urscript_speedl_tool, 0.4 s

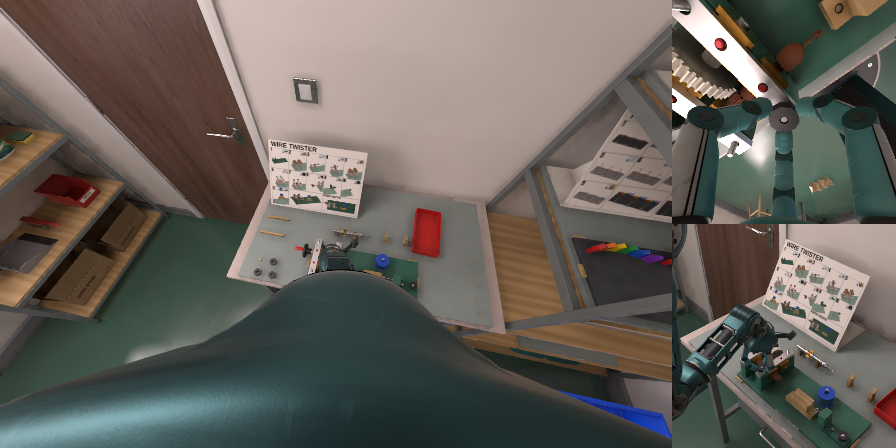R -10 785 251, 0 100 0, 17 0 -99, 28, tips 0 -22 152, 19 11 152, -20 11 153. Base. Camera 912, 0 87 50, 100 0 0

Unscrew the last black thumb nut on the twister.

speedl(in_tool([0.000, 0.000, 0.000, 0.00, 0.00, 0.00]), a=5)
rq_move(241)
set_thumb([0.000, 0.041, -0.024])
set_index([-0.053, -0.031, -0.035])
set_middle([0.065, -0.038, -0.037])
set_base([0.000, 0.000, 0.000])
